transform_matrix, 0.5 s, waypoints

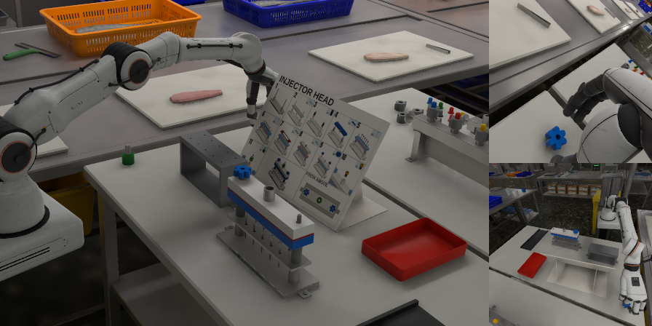R 940 70 926, 0 0 -100, 99 13 0, 66, tips 21 23 177, 34 110 178, 9 110 178, -14 57 94, -30 55 85. Base. Camera -518 -1332 1811, 62 63 -46, 72 -69 4
matrix: -0.131 0.991 0.000 0.940 0.991 0.131 0.002 0.070 0.002 0.000 -1.000 0.926; gripper: 0.066; thumb: 0.021 0.023 0.177; index: 0.034 0.110 0.178; middle: 0.009 0.110 0.178; ring: -0.014 0.057 0.094; little: -0.030 0.055 0.085
base: 0.000 0.000 0.000

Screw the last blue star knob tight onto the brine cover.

matrix: -0.139 0.990 -0.003 0.947 0.990 0.139 0.001 0.071 0.002 -0.002 -1.000 0.914; gripper: 0.065; thumb: 0.021 0.024 0.177; index: 0.034 0.109 0.178; middle: 0.009 0.109 0.178; ring: -0.014 0.057 0.093; little: -0.030 0.056 0.085
